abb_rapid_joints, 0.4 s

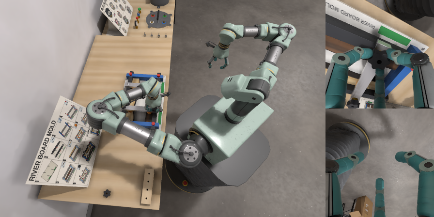R joints 118 76 -108 132 -116 113 -55, 334 -355 170, 0 1 -100, -29 -96 -1, 64, tips 0 -40 147, 35 20 147, -35 20 146. L joints 106 31 -113 127 -111 84 -102, 378 120 95, 0 0 -100, -98 -18 0, 27, tips 0 21 145, 19 -12 145, -19 -11 146. Torso joints 380. Base. Camera 6 358 1002, 34 -27 -90, -65 -76 -1
T_ROB_R: MoveAbsJ [118.4,76.2,-108.5,131.8,-115.9,112.5,-55.4], vmax, fine, tool0;
T_ROB_R: g_MoveTo 64.0;
T_ROB_R: Set_thumb [0.0,-40.0,146.9];
T_ROB_R: Set_index [34.7,20.0,146.8];
T_ROB_R: Set_middle [-34.7,20.0,146.5];
T_ROB_L: MoveAbsJ [106.5,31.4,-113.0,127.0,-111.0,83.6,-101.8], vmax, fine, tool0;
T_ROB_L: g_MoveTo 27.3;
T_ROB_L: Set_thumb [0.0,20.6,145.3];
T_ROB_L: Set_index [19.0,-12.0,145.4];
T_ROB_L: Set_middle [-19.2,-10.6,145.8];
Set_torso [379.6];
Set_base [0.0,0.0,0.0];

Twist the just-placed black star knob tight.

T_ROB_R: MoveAbsJ [118.3,76.1,-108.5,131.7,-115.8,112.5,-55.4], vmax, fine, tool0;
T_ROB_R: g_MoveTo 63.9;
T_ROB_R: Set_thumb [0.0,-40.8,146.4];
T_ROB_R: Set_index [35.1,20.2,146.5];
T_ROB_R: Set_middle [-35.2,20.4,146.5];
T_ROB_L: MoveAbsJ [109.0,30.7,-116.3,126.9,-108.8,79.5,-133.9], vmax, fine, tool0;
T_ROB_L: g_MoveTo 12.4;
T_ROB_L: Set_thumb [0.0,-7.9,127.7];
T_ROB_L: Set_index [-14.9,10.1,118.5];
T_ROB_L: Set_middle [18.8,7.5,116.8];
Set_base [0.1,0.1,0.0];
